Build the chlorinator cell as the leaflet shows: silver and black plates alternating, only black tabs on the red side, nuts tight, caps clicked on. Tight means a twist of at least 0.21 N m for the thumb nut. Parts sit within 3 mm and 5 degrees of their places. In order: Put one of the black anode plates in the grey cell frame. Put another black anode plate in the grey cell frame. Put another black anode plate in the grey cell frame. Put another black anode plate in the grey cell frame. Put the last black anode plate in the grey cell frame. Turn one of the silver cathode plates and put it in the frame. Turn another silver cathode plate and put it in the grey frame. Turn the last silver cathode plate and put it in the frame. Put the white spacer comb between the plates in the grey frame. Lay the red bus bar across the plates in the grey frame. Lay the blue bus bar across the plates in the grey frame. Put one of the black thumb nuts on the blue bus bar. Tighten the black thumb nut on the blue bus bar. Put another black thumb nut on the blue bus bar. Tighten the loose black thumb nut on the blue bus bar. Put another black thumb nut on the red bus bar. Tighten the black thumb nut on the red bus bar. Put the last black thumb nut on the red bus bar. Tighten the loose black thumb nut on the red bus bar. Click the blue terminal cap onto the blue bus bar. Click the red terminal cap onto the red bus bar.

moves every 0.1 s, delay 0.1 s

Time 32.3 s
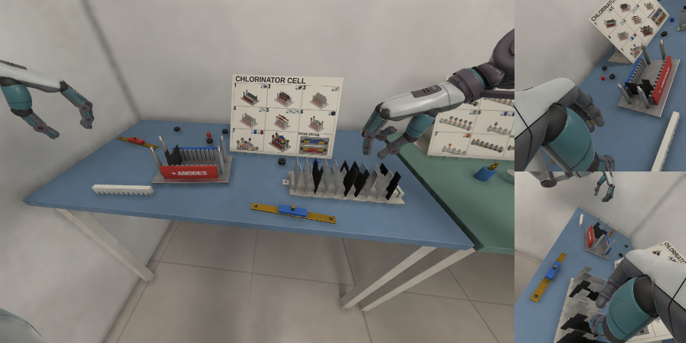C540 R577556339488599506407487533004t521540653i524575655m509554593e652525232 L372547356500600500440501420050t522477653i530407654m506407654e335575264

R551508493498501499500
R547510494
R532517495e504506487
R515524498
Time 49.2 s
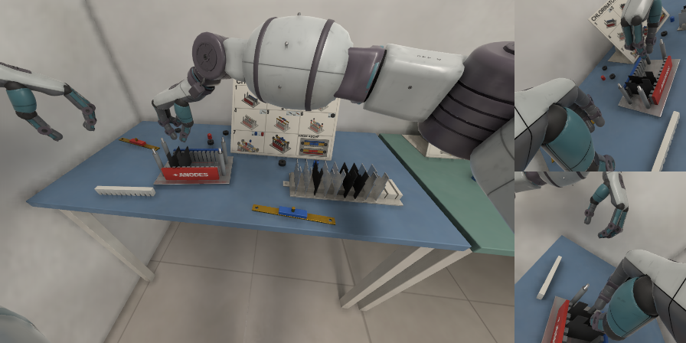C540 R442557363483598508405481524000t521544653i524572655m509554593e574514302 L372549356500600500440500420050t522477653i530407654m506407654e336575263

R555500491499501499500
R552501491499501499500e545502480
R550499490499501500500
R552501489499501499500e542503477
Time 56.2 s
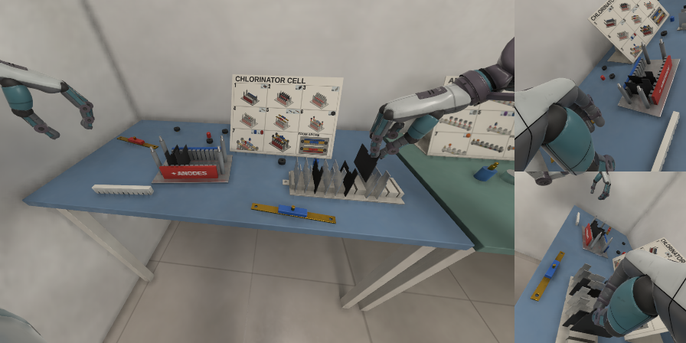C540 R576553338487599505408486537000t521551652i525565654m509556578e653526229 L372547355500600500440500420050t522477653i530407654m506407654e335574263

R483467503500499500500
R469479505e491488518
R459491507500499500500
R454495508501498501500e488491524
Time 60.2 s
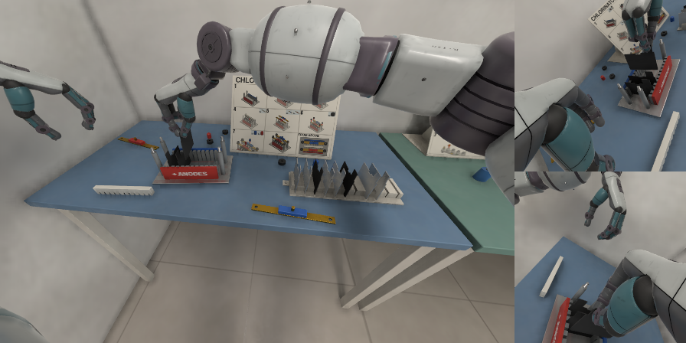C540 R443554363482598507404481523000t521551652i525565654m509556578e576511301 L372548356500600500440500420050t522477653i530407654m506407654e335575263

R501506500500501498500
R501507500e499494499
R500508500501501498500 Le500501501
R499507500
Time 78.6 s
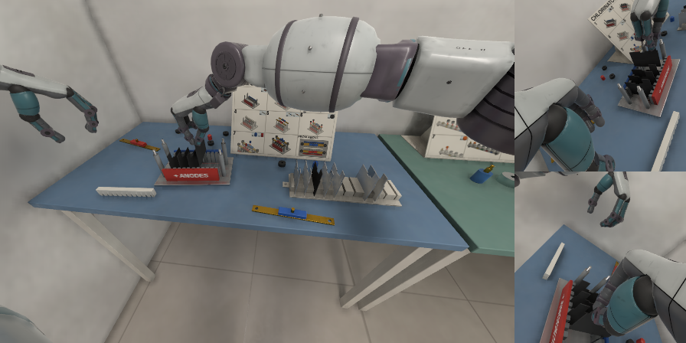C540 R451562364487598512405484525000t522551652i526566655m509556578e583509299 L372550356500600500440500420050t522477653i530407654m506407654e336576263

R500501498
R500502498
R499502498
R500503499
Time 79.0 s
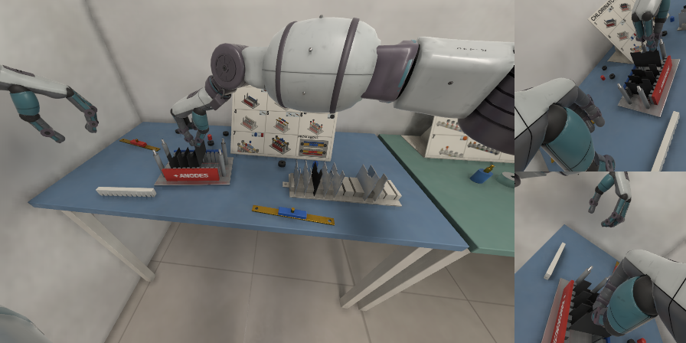C540 R451562363487598512405484525000t522551652i526566655m509556578e583509298 L372550356500600500440500420050t522477653i530407654m506407654e336576263

R500504500
R500505500
R500504500
R500504500t509529486
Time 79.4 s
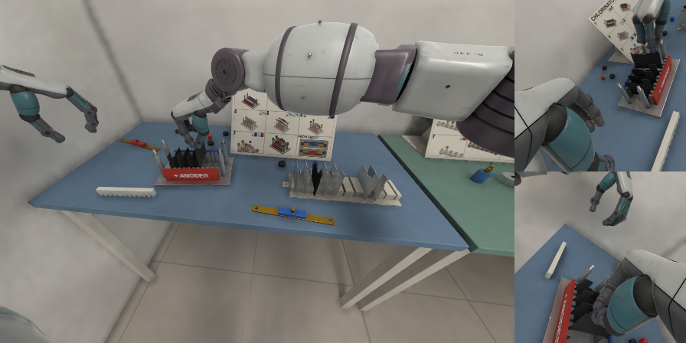C540 R451564363487598512405484525000t522551652i526566655m509556578e583510299 L372550356500600500440500420050t522477653i530407654m506407654e336576263

R500505500
R499505500
R499505500
R500505500
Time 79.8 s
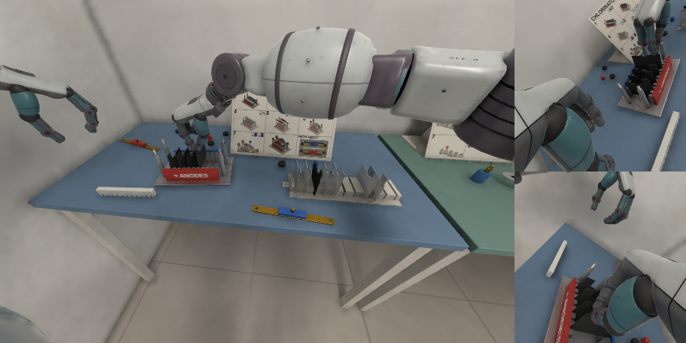C540 R451566363487598512405484525000t522551652i526566655m509556578e583511299 L372550356500600500440500420050t522477653i530407654m506407654e336576263

R500506500
R500505500
R500505499
R500505499
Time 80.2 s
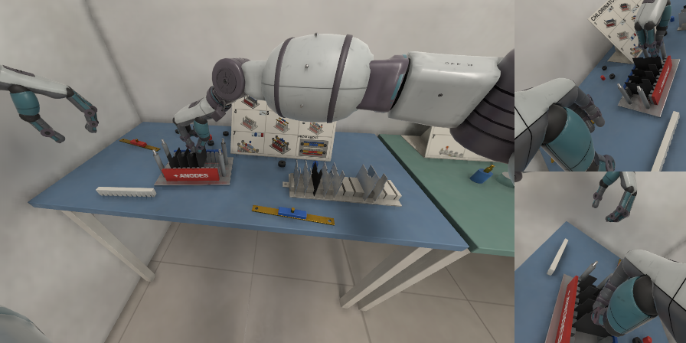C540 R451568363487598512405484525000t522551652i526566655m509556578e583513299 L372550356500600500440500420050t522477653i530407654m506407654e336576263

R501506499e500498500
R501505500
R500505500
R500503500
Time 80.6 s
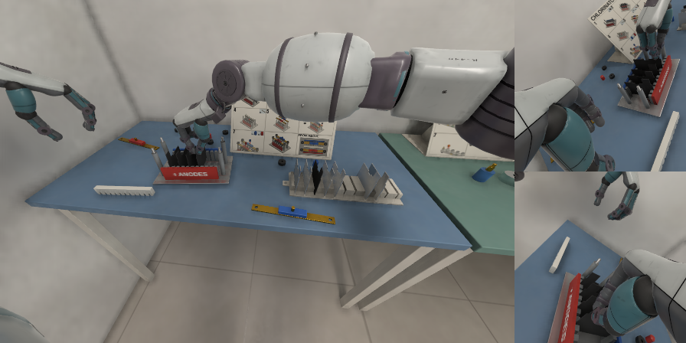C540 R451569362487598512405484525000t522551652i526566655m509556578e583511298 L372548356500600500440500420050t522477653i530407654m506407654e336575263

R500505499
R500505500
R500506500
R500506500
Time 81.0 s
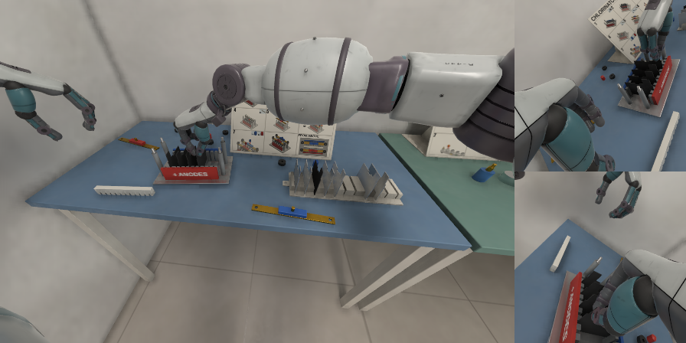C540 R451571362487598512405484525000t522551652i526566655m509556578e583512299 L372548356500600500440500420050t522477653i530407654m506407654e336575263

R500505500
R501505500
R501504500
hold
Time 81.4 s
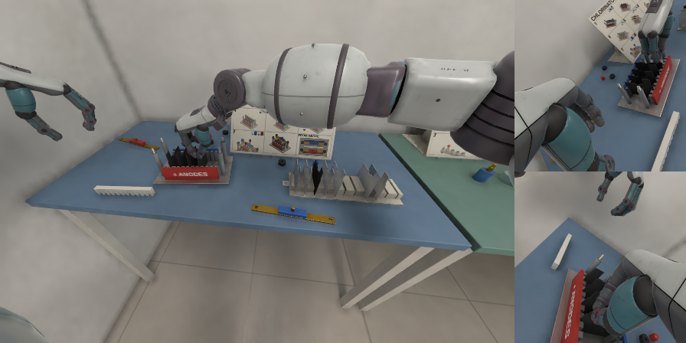C540 R451573362487598512405484525000t522551652i526566655m509556578e583513299 L372548356500600500440500420050t522477653i530407654m506407654e336575263

R500501500
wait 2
Rt506518493i503480491
Rt501503499i500497499
Rt500499500i499500500
Rt499499500i497500500
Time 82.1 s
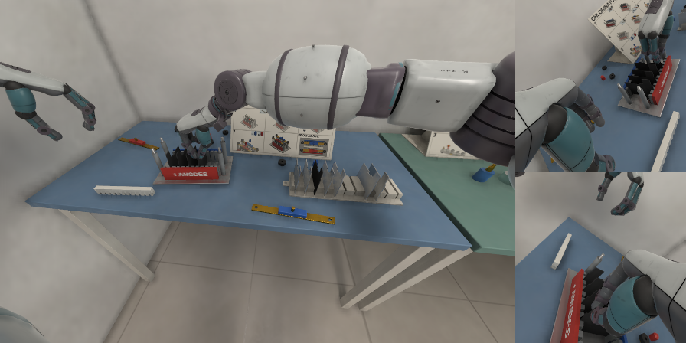C540 R451573363487598512405484525000t523551652i529567655m509556578e583514299 L372548356500600500440500420050t522477653i530407654m506407654e336575263

Rt500499500i499500500
Ri500500499
Rt501498500i500502499
Rt501498500
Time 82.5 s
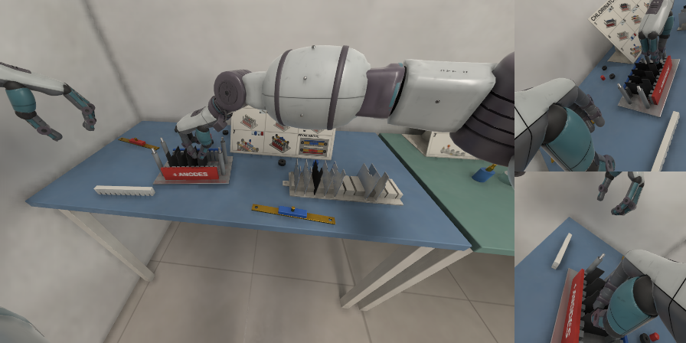C540 R451574362487598512405484525000t522549652i526569655m509556578e583514299 L372548356500600500440500420050t522477653i530407654m506407654e336575263

Rt501498499i500502499
Rt500499500i500501500m500499502
Rt499498501i499501501m500499507
Rt499498501i499502501
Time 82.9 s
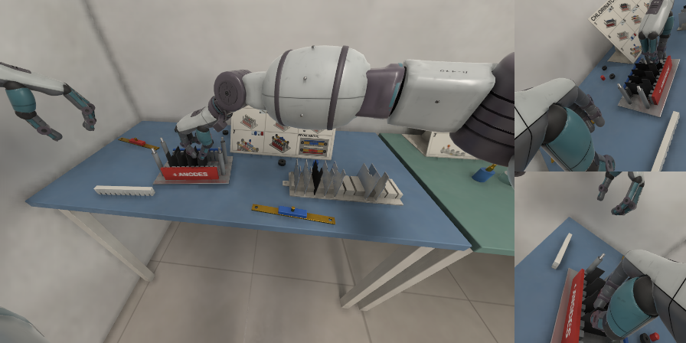C540 R451574362487598512405484525000t522547652i526571654m509556579e583514299 L372548356500600500440500420050t522477653i530407654m506407654e336575263

Rt499498501m500500507
Ri499501500m500500507
Rm500500506
R500497500m500499505
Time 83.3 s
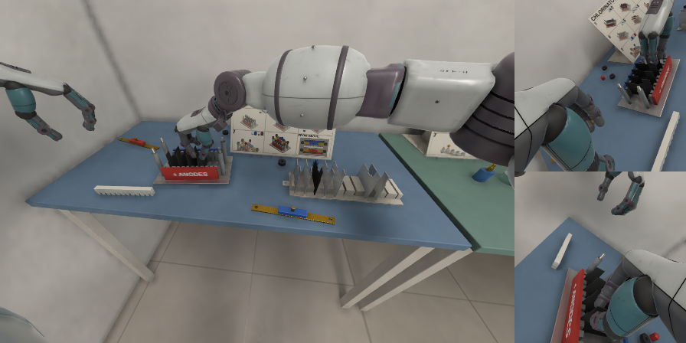C540 R451574362487598512405484525000t521544653i525572655m509555588e583514299 L372548356500600500440500420050t522477653i530407654m506407654e336575263

R499489499
R500478499
R501466500e499482497
R506462500
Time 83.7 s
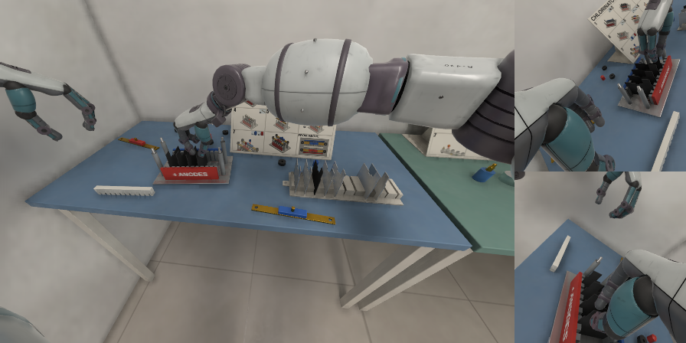C540 R451569362487598512405484525000t521544653i524573655m509554593e583512299 L372548356500600500440500420050t522477653i530407654m506407654e336575263

R517468497
R530482494499501499500
R540490493e532496484
R543497491498501500500
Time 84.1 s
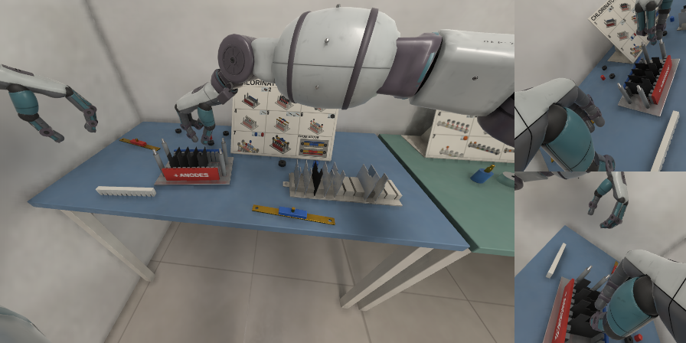C540 R457558361487598512405484526000t521544653i524573655m509554593e589508296 L372550356500600500440500420050t522477653i530407654m506407654e336576263

R545501490498501500500e537504481
R545499491498502500500
R545500491e535503478
R544503491498501500500
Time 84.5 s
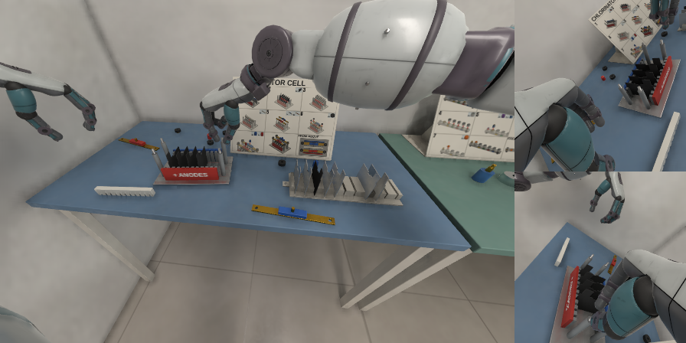C540 R475557358487599511405485528000t521544653i524573655m509554593e604508287 L372549356500600500440501420050t522477653i530407654m506407654e336576263

R544501493498501500500
R544501493e530506477
R543501491498501499500 Le499501502
R542499490e528504475
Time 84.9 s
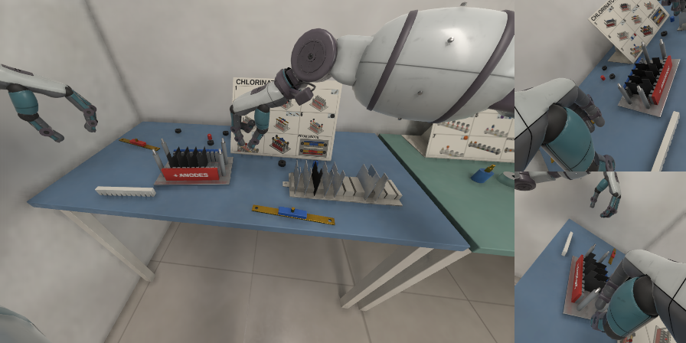C540 R494558354487599509406485530000t521544653i524573655m509554593e618512278 L372550356501600500440500420050t522477653i530407654m506407654e336576263

R544503491498501500500
R545499493498502500500e527504473
R545503492 Le500501501
R543501491498501499500
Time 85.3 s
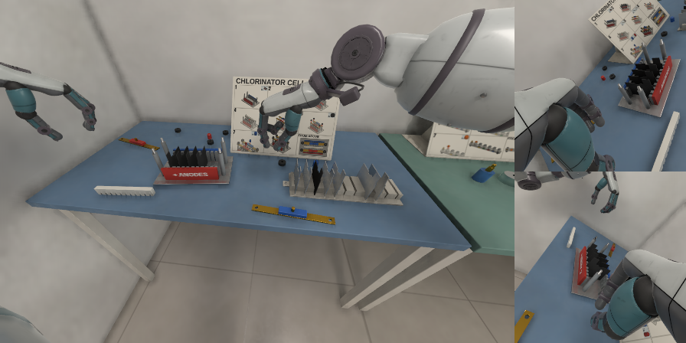C540 R512556350487599508406485532000t521544653i524573655m509554593e629513267 L372548356500600500440501420050t522477653i530407654m506407654e335575263

R542498491499501500500
R543503490498501500500
R543500492499501500500e520507473
R541503492498502500500 Le500499500
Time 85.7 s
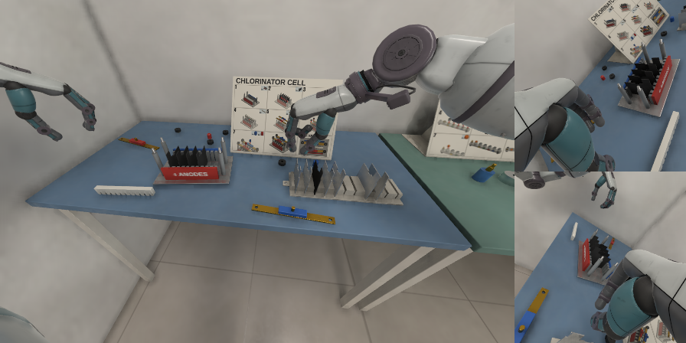C540 R529557346487599507407486534000t521544653i524573655m509554593e639517255 L372548356500600500440500420050t522477653i530407654m506407654e336575263

R537510493e515509477
R528513495
R516526497
R505519501
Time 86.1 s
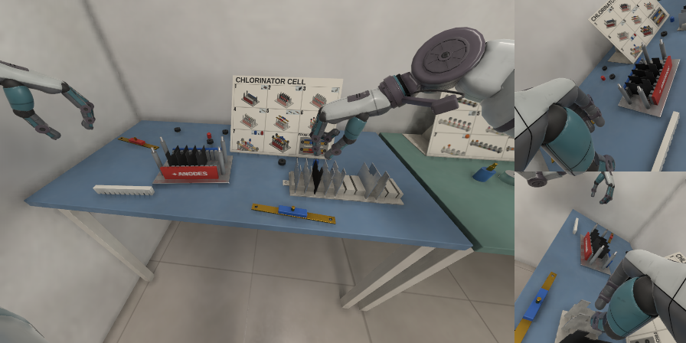C540 R544560343487599506408486535000t521544653i524573655m509554593e645520246 L372547356500600500440500420050t522477653i530407654m506407654e335575264

R500512501499500499500
R499504500
hold
hold
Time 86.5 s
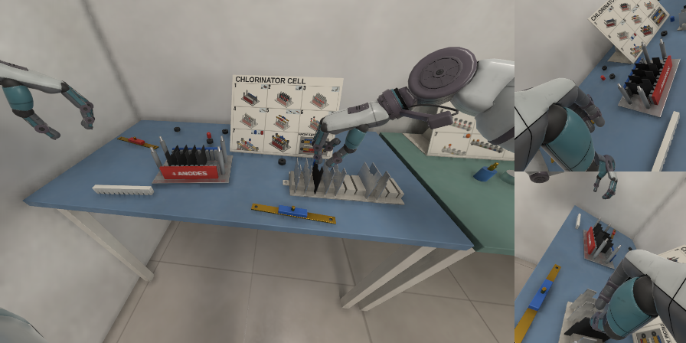C540 R546565343488599505408487536000t521544653i524573655m509554593e646522245 L372547356500600500440500420050t522477653i530407654m506407654e335574263

hold
hold
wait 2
R500501500
R500504500
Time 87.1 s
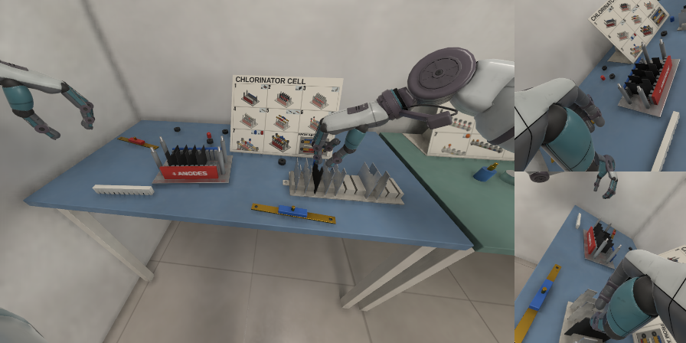C540 R546565343488599505407487536000t521544653i524573655m509554593e646522245 L372547356500600500440500420050t522477653i530407654m506407654e335574263

R500506500
R501506500
R501506500
R501506500
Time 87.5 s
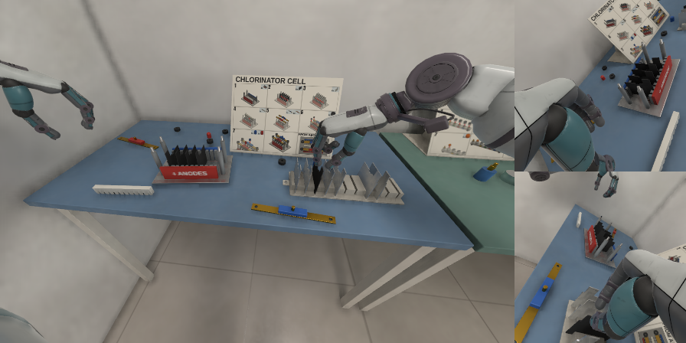C540 R546567343488599505407487536000t521544653i524573655m509554593e646523245 L372547356500600500440500420050t522477653i530407654m506407654e335574263

R500506500
R500505500
R501506500
R501506500
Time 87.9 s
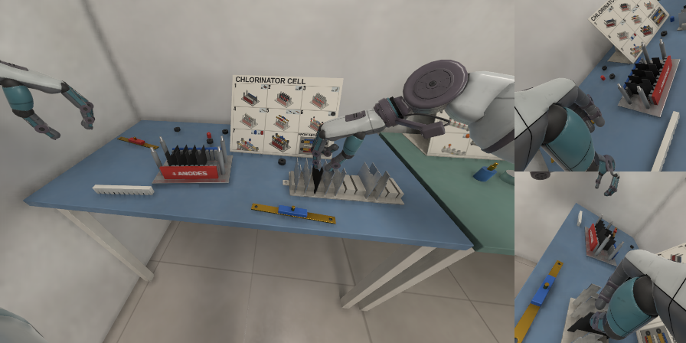C540 R546570343488599505407487536000t521544653i524573655m509554593e646524245 L372547356500600500440500420050t522477653i530407654m506407654e335574263

R501506500
R500506500500500501500
R500505500
R500503500
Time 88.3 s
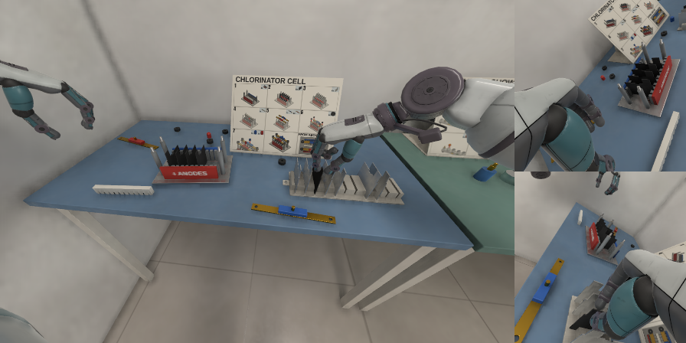C540 R546572343487599505408486536000t521544653i524573655m509554593e646526244 L372547356500600500440500420050t522477653i530407654m506407654e335574263

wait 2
Rt500502500i500498500
Rt500505500i501495500
Rt500505500i501495500
Rt500505500i501494500
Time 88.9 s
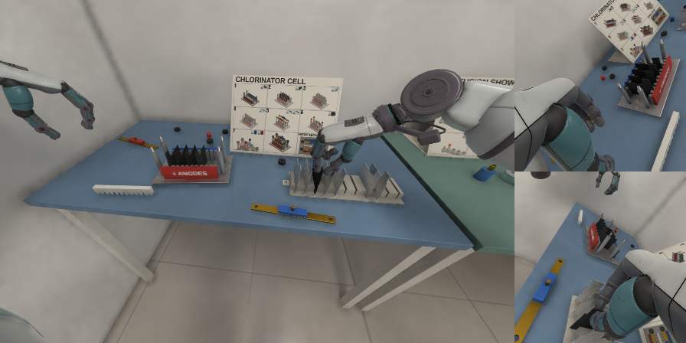C540 R546573343487599505408486536000t521546653i524571655m509554593e646527244 L372547356500600500440500420050t522477653i530407654m506407654e335574263

Rt501505498i501495498
Rt502517494i503483493m500500497
Rt503528487i505472486m500499496
Rt504531485i506469484
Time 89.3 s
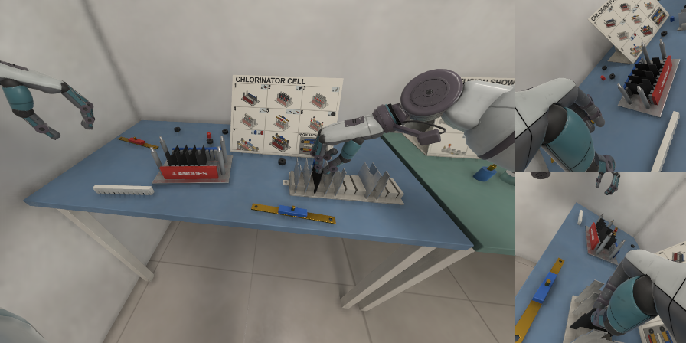C540 R546573343487599505408486536000t522550653i525567655m509554592e646527244 L372547356500600500440500420050t522477653i530407654m506407654e335574263

Rm500500496
Rm500500496
R500497500m500500496
R500494500m500500496
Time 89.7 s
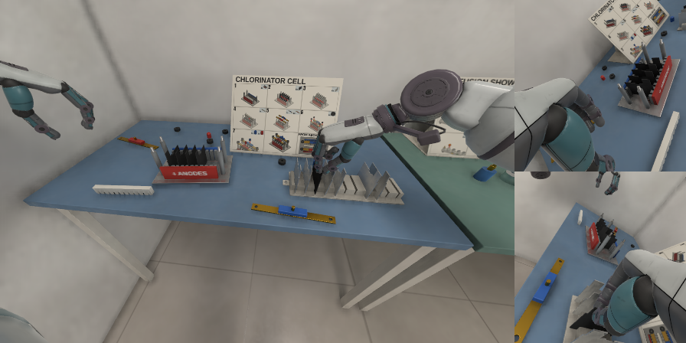C540 R546573343487599505408486536000t521551652i525566654m509554587e646527244 L372547356500600500440500420050t522477653i530407654m506407654e335574263

R500490500e500491500
R500487500m500500496
R500482500
R500477500
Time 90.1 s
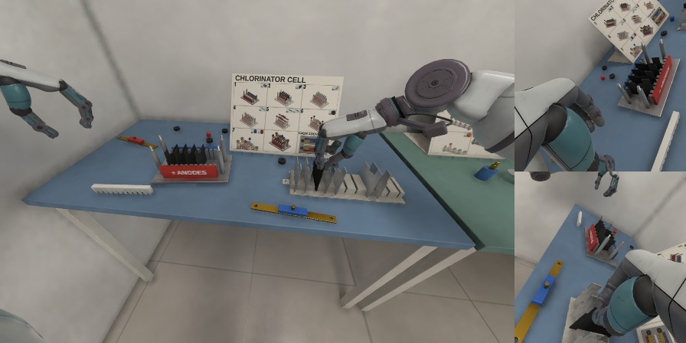C540 R546568342487599505408486536000t521551652i525566654m509554582e646523244 L372546355500600500440500420050t522477653i530407654m506407654e335573263

R500469500m500501498
R500462500e497481501
R500458501
R498458501t505529487m500502499
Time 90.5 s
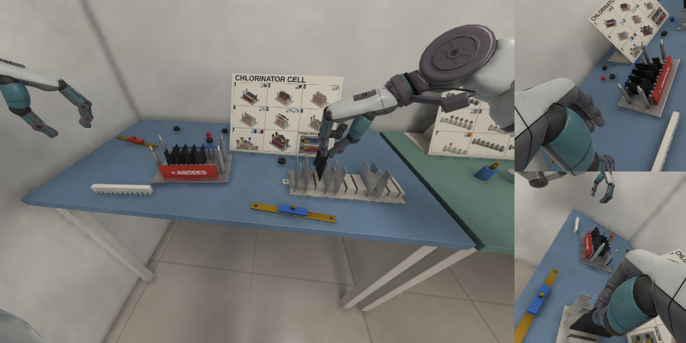C540 R546556342487599505408486536000t521551652i525566654m509554579e645518244 L372546355500600500440500420050t522477653i530407654m506407654e335573263

R489463502e492482508
R478470504
R466481506501499499500
R459493508e482489524
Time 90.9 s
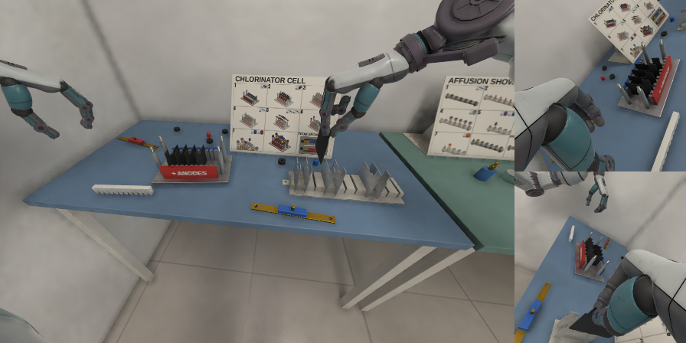C540 R542541343487599505408486536000t521551652i525566654m509556578e642511248 L372546356500600500440500420050t522477653i530407654m506407654e335574263

R457499510501498500500 Le500500499
R458500511501498500500
R458495510
R459500508502499500500
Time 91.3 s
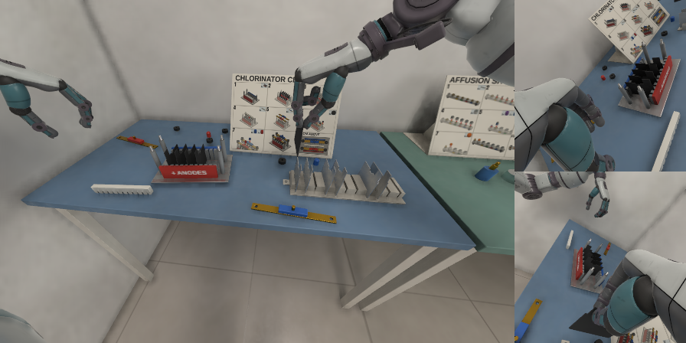C540 R525539347488599506407487533000t521551652i525566654m509556578e634506258 L372546355500600500440500420050t522477653i530407654m506407654e335573263

R458498509
R457499510502499500500e476493524
R457500509502498500500e474491524
R458499509
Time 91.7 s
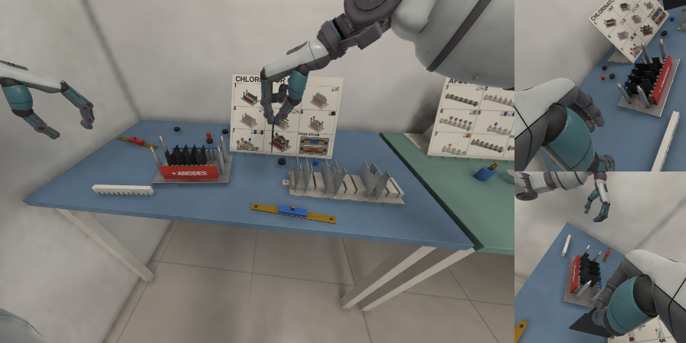C540 R508539351488599507406486532000t521551652i525566654m509556578e624504269 L372547356500600500440500420050t522477653i530407654m506407654e335574263

R459499508502498501500e473493522
R458500508 Le500504503
R458498509502499500500e470493520
R458499509502499500500e469493520
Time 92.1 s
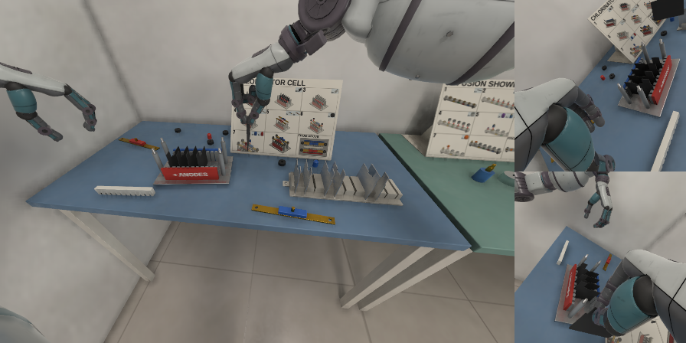C540 R490539355488599509405486529000t521551652i525566654m509556578e613502279 L372548356500600500440500420050t522477653i530407654m506407654e335575263

R458495510502498500500
R458496509t506530486e468493518
R459499508502499501500
R460500509502499501500e468495515
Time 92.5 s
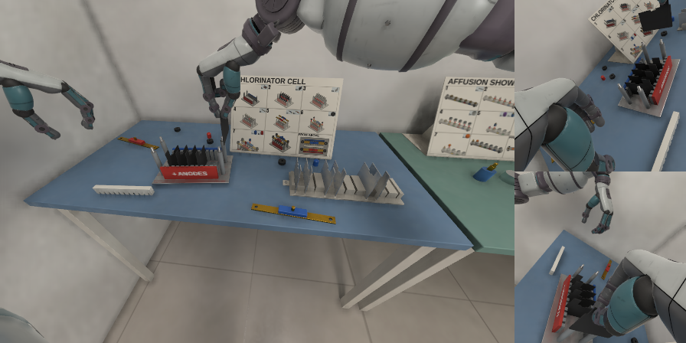C540 R473538359488599509405486527000t521551652i525566654m509556578e599499288 L372547356500600500440500420050t522477653i530407654m506407654e335574263

R468512507502499500500
R478524505
R490527503
R497525501e500511504
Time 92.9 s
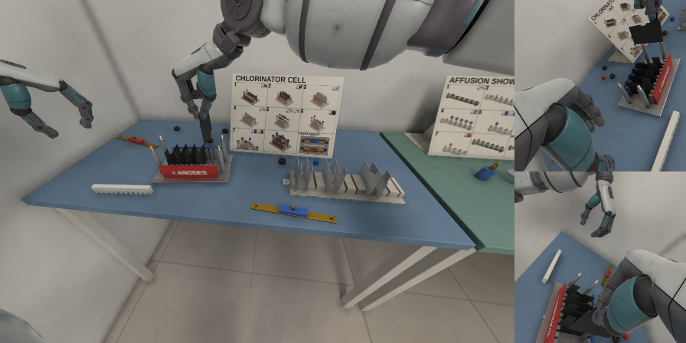C540 R459541362488599511404486525000t521551652i525566654m509556578e588498293 L372546355500600500440500420050t522477653i530407654m506407654e335574263

R501519500
R500515499
R500512499
R499507501
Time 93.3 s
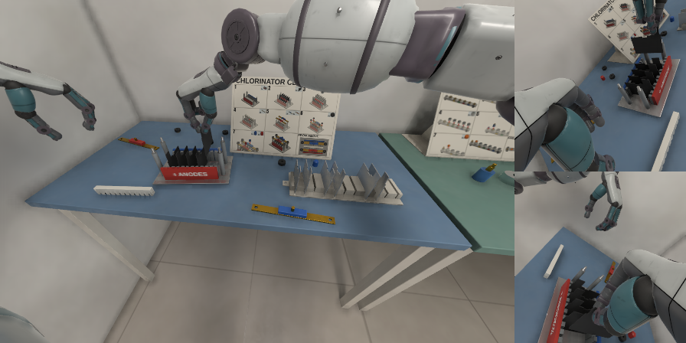C540 R459552363488599512404485525000t521551652i525566654m509556578e588504295 L372548356500600500440500420050t522477653i530407654m506407654e336575263

R500503501
hold
hold
hold
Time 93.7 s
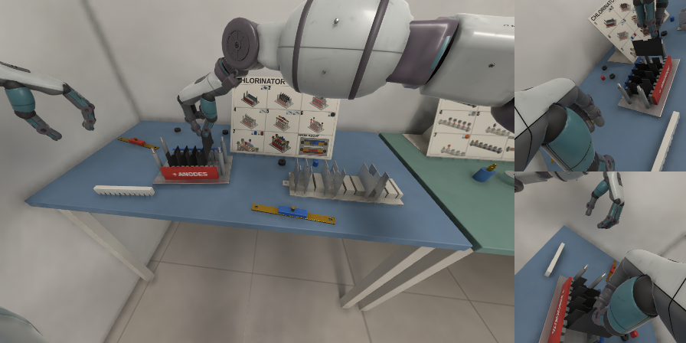C540 R459554363488599512404485525000t521551652i525566654m509556578e588505295 L372548356500600500440500420050t522477653i530407654m506407654e336575263

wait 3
R500502500500499500500e500499500
R500504500t507529487 Le500501501
R500506501499499501500e499505501
R501511501498499500500 Le499504503
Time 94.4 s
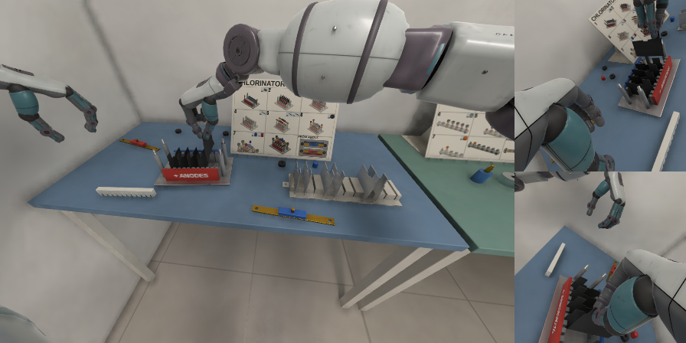C540 R459555363487598512404485524000t521551652i525566654m509556578e588507296 L372549356500600500440500420050t522477653i530407654m506407654e336576263

R500507503498499500500e499505502
R500506501
R501510500
R500505502499499500500
